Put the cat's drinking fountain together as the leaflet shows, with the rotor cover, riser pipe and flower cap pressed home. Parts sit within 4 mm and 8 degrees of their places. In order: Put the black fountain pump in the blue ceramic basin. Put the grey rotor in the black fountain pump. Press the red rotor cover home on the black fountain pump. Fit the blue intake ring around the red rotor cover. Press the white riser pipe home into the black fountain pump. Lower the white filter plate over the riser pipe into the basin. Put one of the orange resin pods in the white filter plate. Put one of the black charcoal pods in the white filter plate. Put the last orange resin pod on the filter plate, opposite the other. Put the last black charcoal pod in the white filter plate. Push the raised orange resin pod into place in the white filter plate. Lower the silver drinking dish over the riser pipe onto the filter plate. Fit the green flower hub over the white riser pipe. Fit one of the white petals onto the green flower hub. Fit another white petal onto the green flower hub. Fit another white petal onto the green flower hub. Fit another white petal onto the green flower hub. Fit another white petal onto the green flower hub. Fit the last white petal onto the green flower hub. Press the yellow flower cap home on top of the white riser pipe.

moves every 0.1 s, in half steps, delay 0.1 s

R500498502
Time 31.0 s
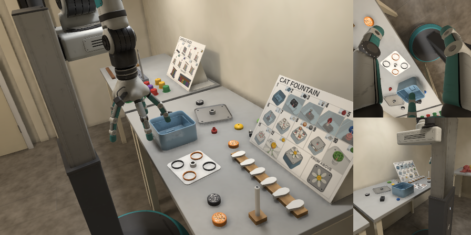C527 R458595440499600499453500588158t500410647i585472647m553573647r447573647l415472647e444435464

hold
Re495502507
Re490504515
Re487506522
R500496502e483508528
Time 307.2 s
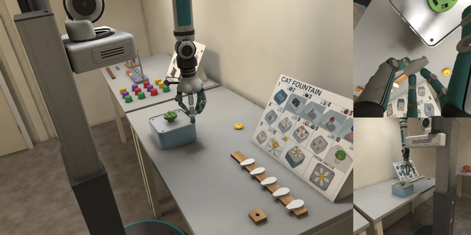C527 R498625516500600499599500517030t500481651i612464630m515521648r487519648l414472647e495461516

R465494524502548501500
R465496522500548500500
R465496522500550500500
R465494522502550501500
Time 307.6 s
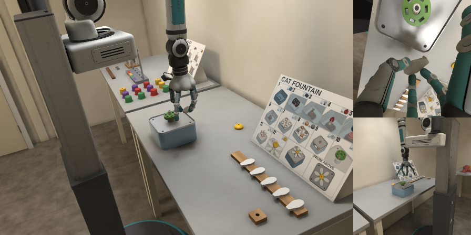C527 R491624522500600499598500480030t500481651i612464630m515521648r487519648l414472647e491460523

R465494522502548501500
R465496524500548500500
R463496524500548500500
R463498524500548500500
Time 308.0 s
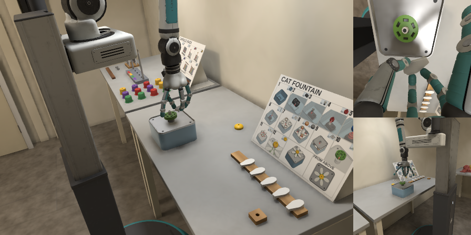C527 R483624527500600499584500446030t500481651i612464630m515521648r487519648l414472647e486459531

R463500524502548501500
R459500523502548501500
R459500523500550500500
R459502523500550500500
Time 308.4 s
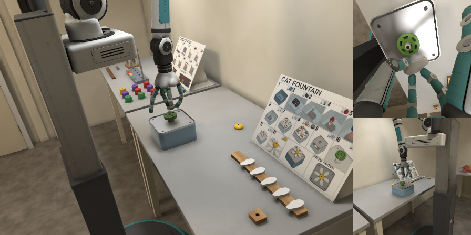C527 R476624532500600500563500422030t500481651i612464630m515521648r487519648l414472647e482459537

R462502521502548501500
R462500521502548501500
R462500519500548500500
R465500516500540500500
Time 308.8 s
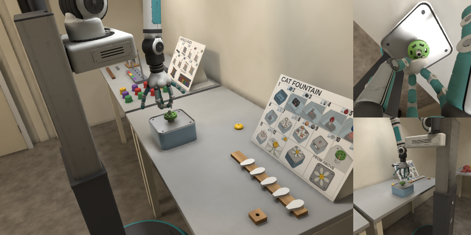C527 R467624538500600500530500405030t500481651i612464630m515521648r487519648l414472647e474460546

R473502512500532500500
R482508509502526501500
R490514505502520501500
R493520502500514500500
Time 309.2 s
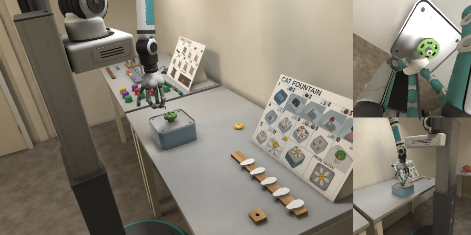C527 R461626542500600500502500400030t500481650i612464630m515521648r487519648l414472647e468463552

R496522501500512500500
R498520499500508500500
R499516497500504500500
R501508498
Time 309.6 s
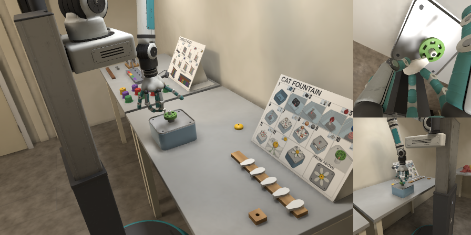C527 R460630542500600499495499400030t500481650i612464630m515521648r487519648l414472647e469468555

R499502497502502501500
R499498496
R499498496
hold
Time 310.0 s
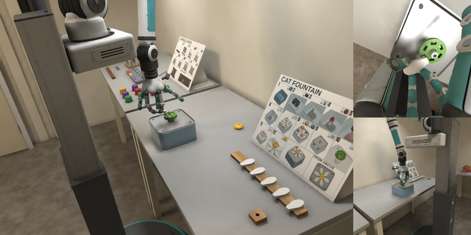C527 R460631542499600500494500400030t500481651i612464630m515521648r487519648l414472647e470468555

hold
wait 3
R501502496501502498500
R504504495501504498500
R503502497500504500500
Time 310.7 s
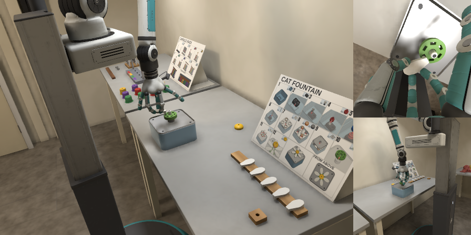C527 R460632542500600500493500400030t500481650i612464630m515521648r487519648l414472647e470468555

R501500498
R499500497
hold
hold
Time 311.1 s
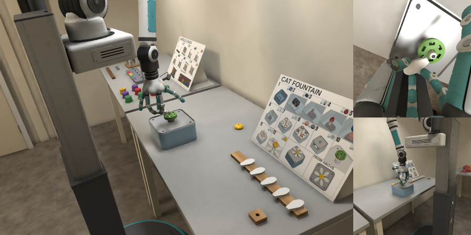C527 R461632542500600500491500400030t500481650i612464630m515521648r487519648l414472647e470469555

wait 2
R499500497
R499502497
R499504497
R499504497
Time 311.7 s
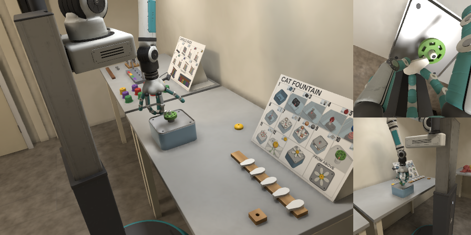C527 R461632542500600500491500400030t500481650i612464630m515521648r487519648l414472647e470469555

hold
hold
hold
hold
R499496497
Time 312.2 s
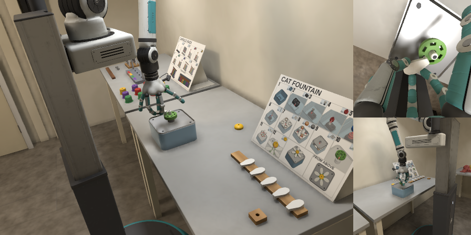C527 R461633542500600500491500400030t500481651i612464630m515521648r487519648l414472647e471470556

R499494497
R501496498
hold
hold
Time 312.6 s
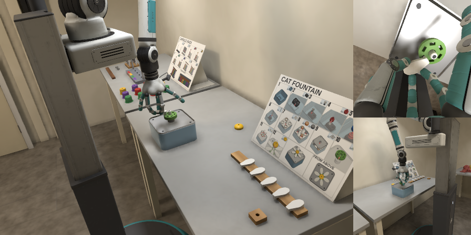C527 R461633542500600500491500400030t500481651i612464630m515522648r487519648l414472647e470469556

hold
R498500499
hold
R499500497
R499500496
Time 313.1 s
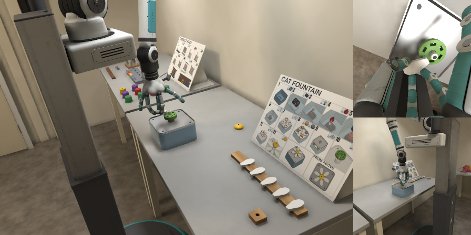C527 R461633542500600500491500400030t500481651i612464630m515522648r487519648l414472647e470470556

R499502497
R499504497
hold
hold
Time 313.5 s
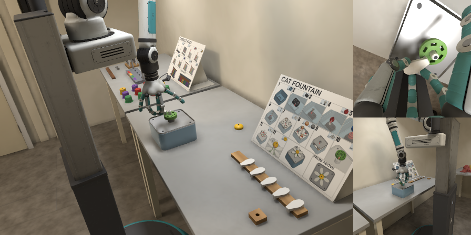C527 R461634542500600500491500400030t500481650i612464630m515522648r487519648l414472647e470471556

hold
hold
R503500497
hold
R501502498
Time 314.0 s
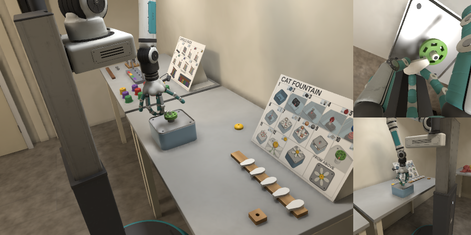C527 R461634542500600500491500400030t500481650i612464630m515521648r487519648l414472647e471471556

R499504497
R501504498
hold
hold
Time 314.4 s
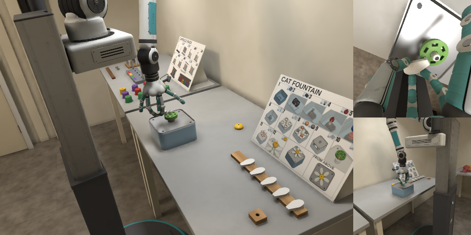C527 R461634542500600500491500400030t500481651i612464630m515521648r486519648l414472647e471471556

R501494496
R501490498
R501490498
R499492497
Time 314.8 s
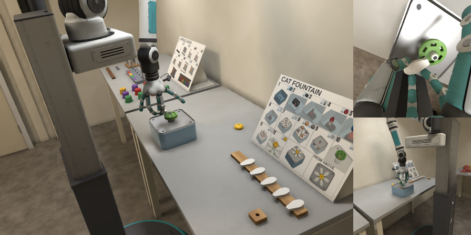C527 R461633543500600500491500400030t500481651i612464630m515522648r487519648l414472647e471470556

R497494497
hold
R499498497
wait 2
R499498496509500499500
